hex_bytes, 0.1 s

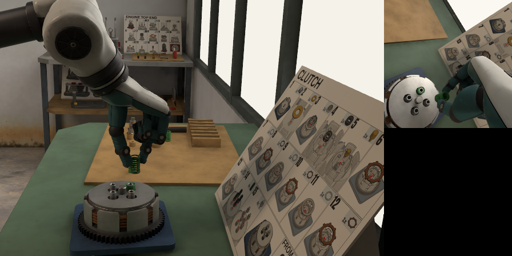R -77 240 662, 1 100 0, 76 0 65, 4, tips 16 31 124, 16 58 126, 7 44 68, -10 41 60, -21 40 54. Base. Camera 1175, 1 28 96, 100 -4 0

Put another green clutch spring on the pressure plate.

8527D980D800804780FFF800800800800800800800800800800800800800800800800800800
